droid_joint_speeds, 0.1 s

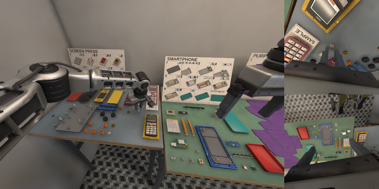R joints 104 73 -69 129 -64 113 -118, 289 -277 250, 0 0 -100, 0 100 0, 110. L joints 93 5 -108 71 85 -74 91, 533 6 38, 22 9 -97, -40 92 -1, 19. Torso joints 402. Base. Camera 127 -3 439, 80 -3 -60, -3 -100 0

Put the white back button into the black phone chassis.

[0.00, -0.01, 0.00, 0.00, 0.00, 0.00, 0.01, 0.00, -0.05, -0.01, -0.01, -0.05, -0.03, 0.04, -0.02, 0.82, 0.001, 0.000, 0.000, 0.00]
